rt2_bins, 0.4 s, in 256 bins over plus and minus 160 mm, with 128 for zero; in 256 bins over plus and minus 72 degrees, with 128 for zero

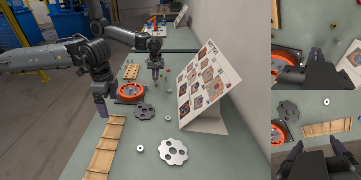R 270 -255 157, 0 0 -100, 0 -100 0, 94. L 421 129 50, 0 0 -100, 100 8 0, 11. Base. Camera 465 -614 506, -19 78 -59, 98 18 -7

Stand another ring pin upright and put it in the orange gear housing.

0 128 128 128 128 128 128 0 91 90 172 128 128 128 255 128 128 128
